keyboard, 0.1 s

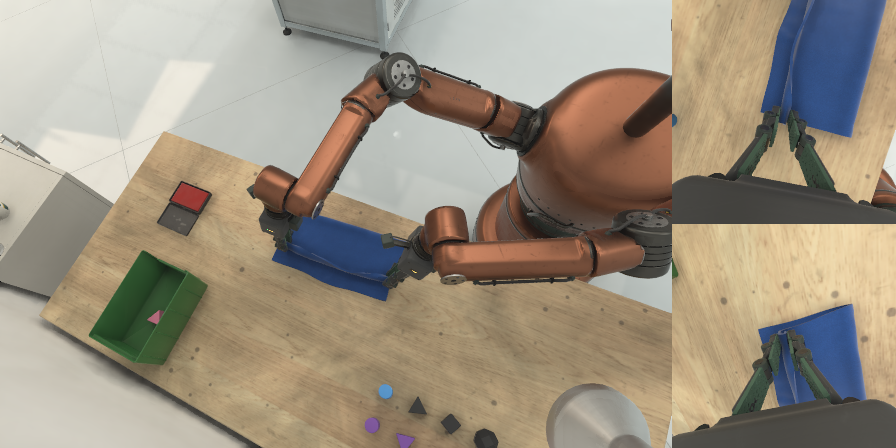R -302 1031 400, -19 98 -8, 38 15 91, 16. L -28 1030 290, -43 90 -9, 34 25 91, 16. Camera 1972, -15 91 39, 99 16 0

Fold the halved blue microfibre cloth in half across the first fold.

R> a1 r3 s3 z15 L> a2 r2 s4 z15
